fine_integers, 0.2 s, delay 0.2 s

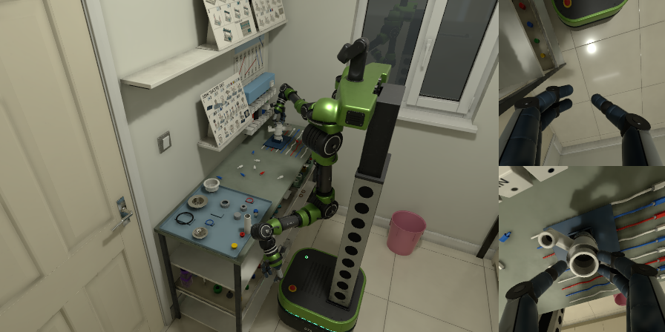R 585 -610 935, 0 1 -100, -26 -96 -1, 43, tips 0 -31 145, 12 30 146, -12 30 147. L 160 477 765, 0 0 -100, -94 35 0, 26, tips 0 22 146, 12 -21 146, -12 -21 146. Base. Camera -167 1356 1980, 37 -74 -56, -89 -45 0
58507,-60951,93514,-31083,4149,-23,4321,0,-3065,14545,1151,2981,14623,-1152,2953,14664,15998,47714,76469,17927,-25792,-74,2631,0,2240,14572,1151,-2101,14630,-1152,-2101,14630,0,0,0

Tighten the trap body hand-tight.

58571,-60973,93471,-31083,4155,-5,3858,0,-2665,14545,1152,2581,14622,-1151,2553,14664,16006,47724,76459,17923,-25786,-59,2608,0,2236,14576,1151,-2091,14635,-1151,-2091,14635,0,-9,-2
